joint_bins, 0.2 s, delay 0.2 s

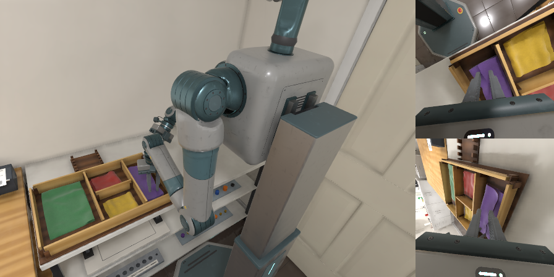R joints 75 2 -131 68 -13 27 0, 528 173 93, -24 69 -69, -1 -71 -71, 21. L joints -8 -3 -1 121 -3 -112 -19, 367 222 43, 0 1 -100, 31 95 1, 23. Torso joints 929. Base. Camera -319 550 855, 62 -56 -56, -60 -79 12

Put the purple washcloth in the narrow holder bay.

128 128 128 128 128 128 128 42 125 132 127 130 136 128 119 56 128 128 128 128
